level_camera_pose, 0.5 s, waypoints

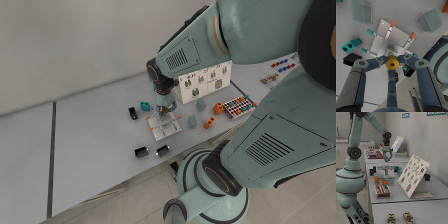R -15 486 293, 1 100 0, 38 0 -92, 25, tips 0 -20 146, 19 11 146, -18 10 146. Base. Camera 665, 0 87 50, 100 0 0
R496622323501600500538500408025t500500500i500500500m500500500 B500500500

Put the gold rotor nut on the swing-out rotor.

R494625322500600499543500410011t500515493i480488489m518489489 B499500500
